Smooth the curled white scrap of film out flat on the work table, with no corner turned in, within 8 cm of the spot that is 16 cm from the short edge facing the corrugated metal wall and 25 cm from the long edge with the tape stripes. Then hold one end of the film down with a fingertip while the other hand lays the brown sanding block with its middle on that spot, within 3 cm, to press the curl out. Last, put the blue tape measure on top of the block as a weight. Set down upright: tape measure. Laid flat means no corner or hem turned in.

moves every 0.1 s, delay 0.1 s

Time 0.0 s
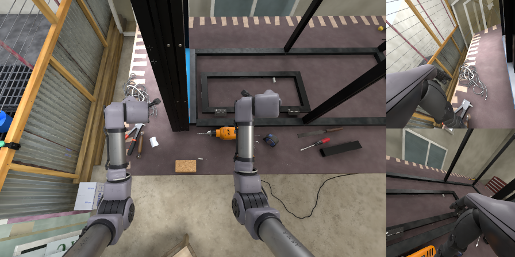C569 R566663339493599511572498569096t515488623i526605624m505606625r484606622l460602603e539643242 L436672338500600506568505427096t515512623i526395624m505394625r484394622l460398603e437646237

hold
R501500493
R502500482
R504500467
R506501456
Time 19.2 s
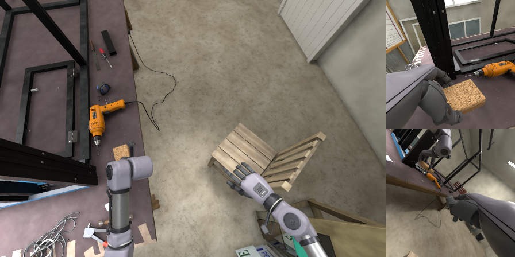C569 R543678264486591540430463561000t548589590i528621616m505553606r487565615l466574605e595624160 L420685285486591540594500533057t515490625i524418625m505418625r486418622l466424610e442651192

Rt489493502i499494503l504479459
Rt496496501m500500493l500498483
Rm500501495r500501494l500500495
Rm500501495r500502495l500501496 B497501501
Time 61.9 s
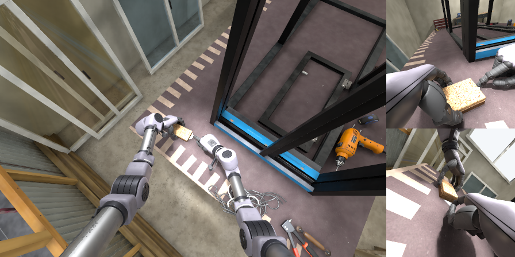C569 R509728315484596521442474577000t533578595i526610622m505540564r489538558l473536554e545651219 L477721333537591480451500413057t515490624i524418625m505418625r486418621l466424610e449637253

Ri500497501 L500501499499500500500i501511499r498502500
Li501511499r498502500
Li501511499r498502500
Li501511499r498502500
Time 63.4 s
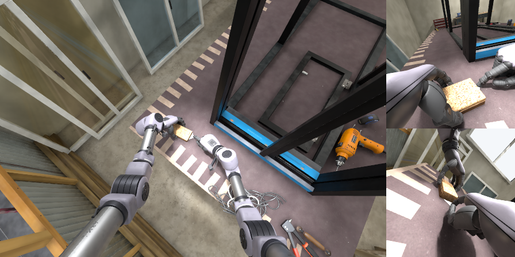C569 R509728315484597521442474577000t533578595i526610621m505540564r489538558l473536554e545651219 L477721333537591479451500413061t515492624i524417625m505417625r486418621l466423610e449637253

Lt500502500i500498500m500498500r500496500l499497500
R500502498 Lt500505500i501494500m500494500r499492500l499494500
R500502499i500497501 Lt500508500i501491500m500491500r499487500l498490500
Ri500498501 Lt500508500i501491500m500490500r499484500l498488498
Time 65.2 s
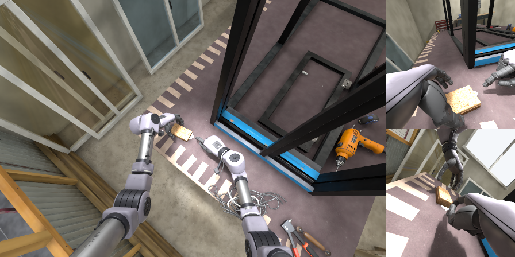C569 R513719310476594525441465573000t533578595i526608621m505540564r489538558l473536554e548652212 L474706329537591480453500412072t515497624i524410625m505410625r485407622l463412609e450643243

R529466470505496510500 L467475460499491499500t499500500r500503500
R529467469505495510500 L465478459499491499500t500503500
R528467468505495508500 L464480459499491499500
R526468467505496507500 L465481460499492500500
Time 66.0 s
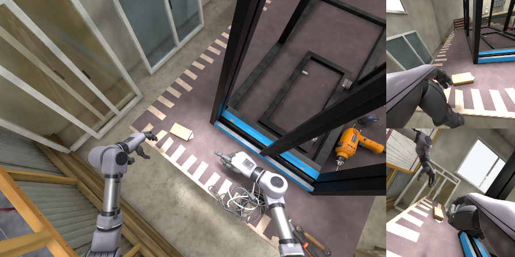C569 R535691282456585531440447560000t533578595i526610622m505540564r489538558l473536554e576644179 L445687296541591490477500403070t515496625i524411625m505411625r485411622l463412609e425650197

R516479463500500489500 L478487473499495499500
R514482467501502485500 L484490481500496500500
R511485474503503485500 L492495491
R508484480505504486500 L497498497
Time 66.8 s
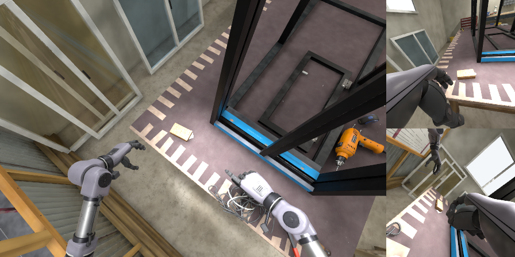C569 R543679264486591538430464561000t533578595i526610622m505540564r489538558l473536554e595625161 L438683288541591492483500401070t515496625i524411625m505411625r485411622l463412609e413645187

hold
hold
hold
B499498499
B498494498
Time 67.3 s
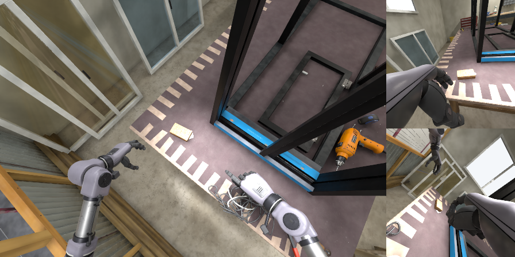C569 R543679264486591539430463561000t533578595i526610622m505540564r489538558l473536554e595624160 L438683288541591492483500401070t515496625i524411625m505411625r485411622l463412609e413645187

R501500500 B496488496
B495483494
B493477492
B491472490
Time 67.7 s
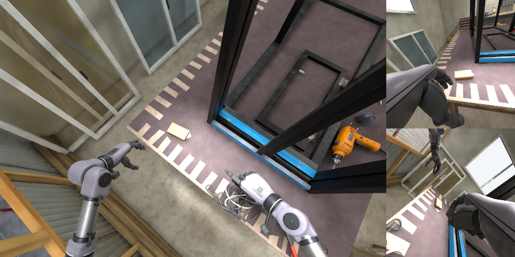C569 R543679264486591539430463561000t533578595i526610622m505540564r489538558l473536554e596624159 L438683288541591492483500401070t515496625i524411625m505411625r485411622l463412609e414645187

B489467489
B487462487
B486457486
B484453484
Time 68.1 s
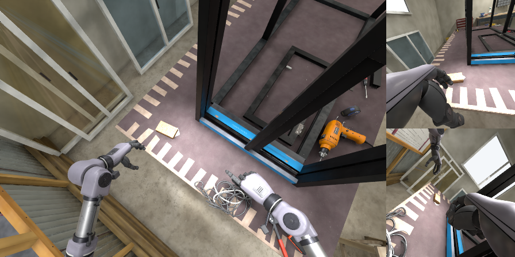C569 R543679264486591539430463561000t533578595i526610622m505540564r489538558l473536554e595624160 L438683288541591492483499401070t515496625i524411625m505411625r485411622l463412609e413645187

B482449482
B481445480
B480441479
B479439479
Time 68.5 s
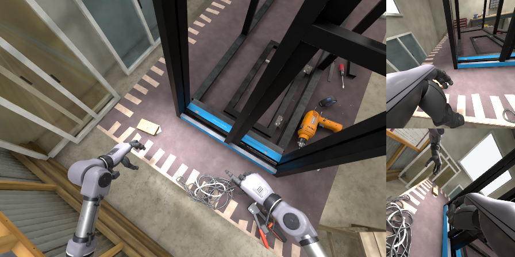C569 R543679264486591539430463561000t533578595i526610622m505540564r489538558l473536554e598624158 L438683288541591492483499401070t515496625i524411625m505411625r485411622l463412609e416645186

B478437478
B477434477
B476430476
B476429476
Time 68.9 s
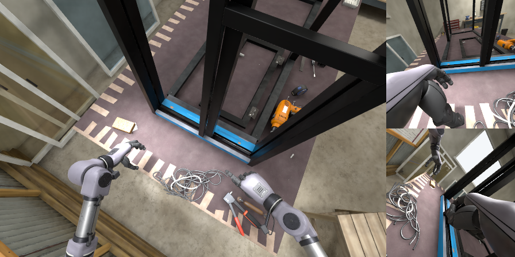C569 R543679264486591539430463561000t533578595i526610622m505540564r489538558l473536554e595624160 L438683288541591492483499401070t515496625i524411625m505411625r485411622l463412609e413645187

B475426475
B475426474
B474426474
B474425473
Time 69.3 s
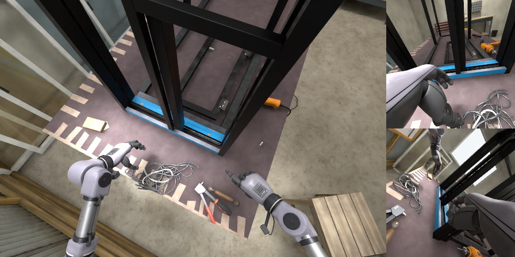C569 R543679264486591539430463561000t533578595i526610622m505540564r489538558l473536554e595624160 L438683288542591492483499401070t515496625i524411625m505411625r485411622l463412609e413645187

B474425474
B474426474
B475427475
B475427475
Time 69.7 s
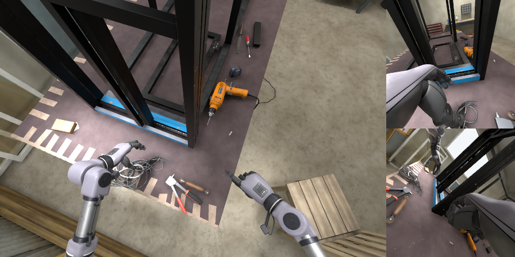C569 R543679264486591539430463561000t533578595i526610622m505540564r489538558l473536554e599624158 L438683288541591492483500401070t515496625i524411625m505411625r485411622l463412609e416645186

B476429476
B476431476
B477435477
B478437478
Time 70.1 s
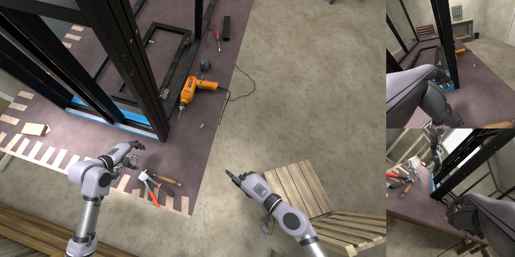C569 R543679264486591539430463561000t533578595i526610622m505540564r489538558l473536554e598624158 L438683288541591492483499401070t515496625i524411625m505411625r485411622l463412609e416645186

B480441479
B481443480
B482447481
B483451483
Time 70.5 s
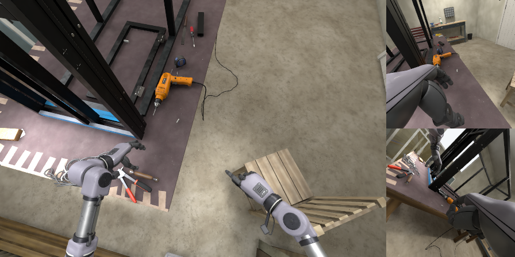C569 R543679264486591539430463561000t533578595i526610622m505540564r489538558l473536554e595624160 L438683288541591492483500401070t515496625i524411625m505411625r485411622l463412609e413645187

B485455485
B487460487
B488464488
B490470489
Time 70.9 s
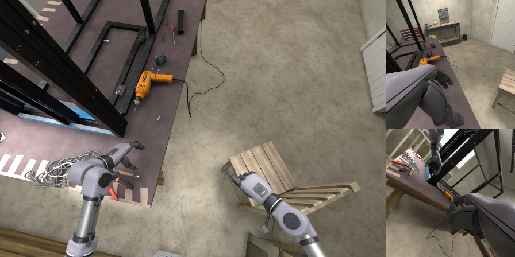C569 R543679264486591539430463561000t533578595i526610622m505540564r489538558l473536554e595624160 L438683288541591492483499401070t515496625i524411625m505411625r485411622l463412609e413645187

B492475491
B494480493
B495486495
B497491497
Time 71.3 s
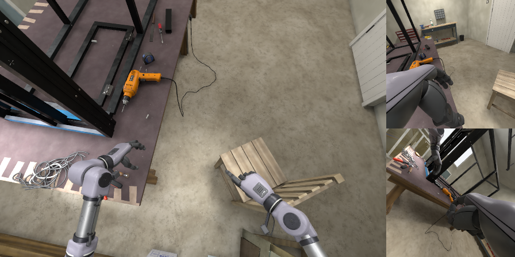C569 R543679264486591539430463561000t533578595i526610622m505540564r489538558l473536554e596624160 L438683288541591492483500401070t515496625i524411625m505411625r485411622l463412609e413645187

hold
B505500499
B514502496
B524504494
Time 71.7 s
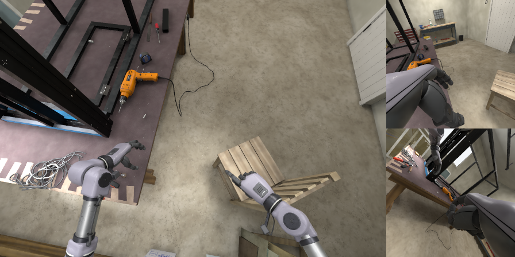C569 R543679264486591539430463561000t533578595i526610622m505540564r489538558l473536554e595624160 L438683288541591492483499401070t515496625i524411625m505411625r485411622l463412609e413645187

B535506491
B544508489
B553509487
B558509486
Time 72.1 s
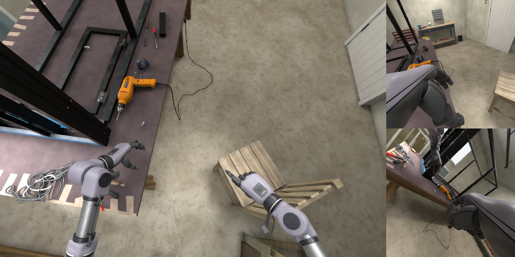C569 R543679264486591539430463561000t533578595i526610622m505540564r489538558l473536554e594624162 L438683288541591493483500401070t515496625i524411625m505411625r485411622l463412609e412645190

B565510485
B568511484
B571512483
B571512482
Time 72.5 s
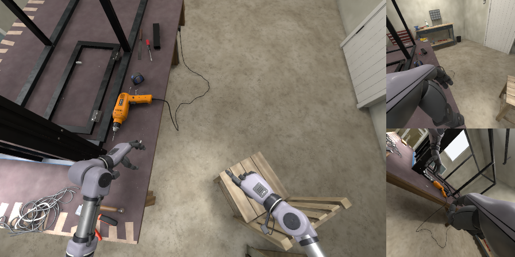C569 R543679264486591539430463561000t533578595i526610622m505540564r489538558l473536554e594624163 L438683288541591492483500401070t515496625i524411625m505411625r485411622l463412609e412645191

B570512483
B568511483
B566511484
B561510485
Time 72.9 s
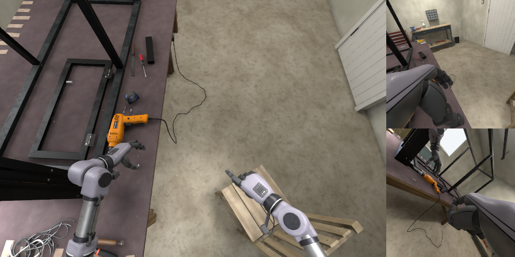C569 R543679264486591539430463561000t533578595i526610622m505540564r489538558l473536554e595624160 L438683288541591492483500401070t515496625i524411625m505411625r485411622l463412609e413645187

B552509488
B544508490
B535506491
B525504493
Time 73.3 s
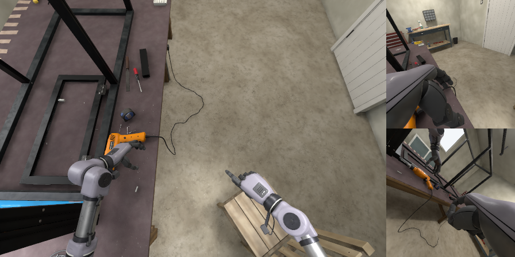C569 R543679264486591539430463561000t533578595i526610622m505540564r489538558l473536554e595624160 L438683288541591492483500401070t515496625i524411625m505411625r485411622l463412609e413645187

B515503496
hold
hold
hold
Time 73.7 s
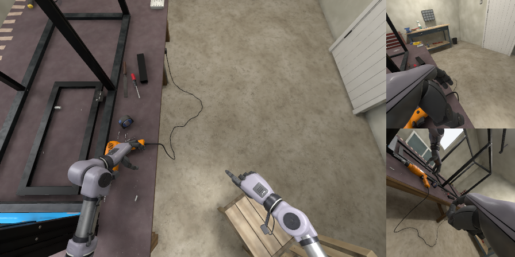C569 R543679264486591539430463561000t533578595i526610622m505540564r489538558l473536554e595624160 L438683288541591492483500401070t515496625i524411625m505411625r485411622l463412609e413645187

hold
hold
hold
hold
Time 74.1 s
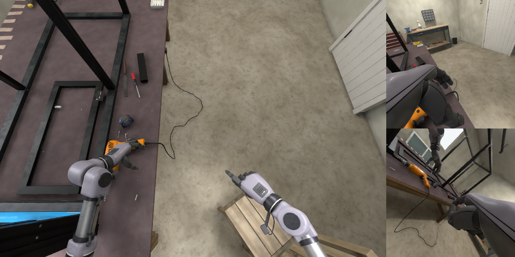C569 R543679264486591539430463561000t533578595i526610622m505540564r489538558l473536554e595624160 L438683288541591492483500401070t515496625i524411625m505411625r485411622l463412609e413645187

L494502506500496500500i500501500m500501500l500501500
L487503513500492500500t500497500i500504500m500504500r500504500l501502500
L478505521500488500500i500502500m500501500
L473506526500485500500t500491500i500504500m500502500l500499499
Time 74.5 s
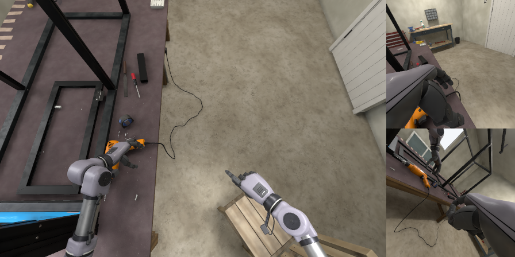C569 R543679264486591539430463561000t533578595i526610622m505540564r489538558l473536554e595624160 L435683291542591495488499401068t515495625i524412625m505412625r485411622l464415610e412645188

L471508530500482500500t500499500i500501500m500502500
L470508532501481501500t500498500i500502500m500502500
L469508532501481501500t500502500i500499500
L468508532500481501500
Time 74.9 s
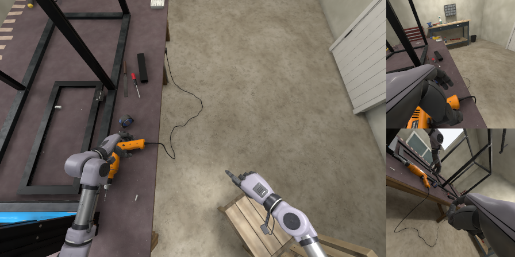C569 R543679264486591539430463561000t533578595i526610622m505540564r489538558l473536554e595624160 L424686303542590504512499401061t515491625i524415625m505414625r486414622l465418611e410646195

L468508532500480500500
L469508532501480501500
L470508531501481501500
L471509531500481501500
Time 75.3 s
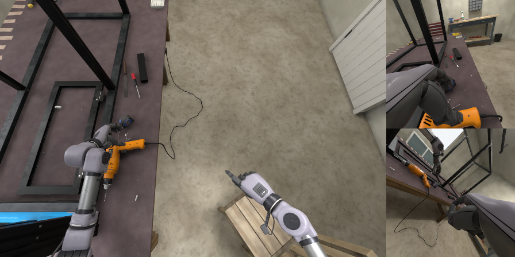C569 R543679264486591539430463561000t533578595i526610622m505540564r489538558l473536554e595624160 L411689316540590516538499407062t515492625i524414625m505415625r486414622l465418611e411647204

L471509532500481501500
L474510531500481501500
L481516528500486501500
L488523525500491501500
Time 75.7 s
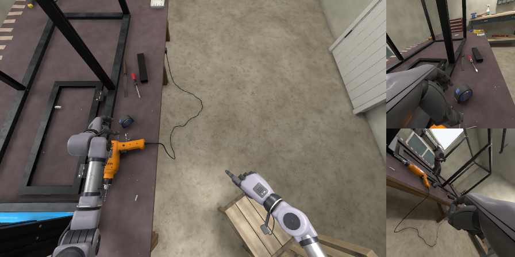C569 R543679264486591539430463561000t533578595i526610622m505540564r489538558l473536554e595624160 L399693329534591525561499420062t515492625i524414625m505415625r486414622l465418611e414647217

L495524520
L501521514501498500500
L503513507
hold
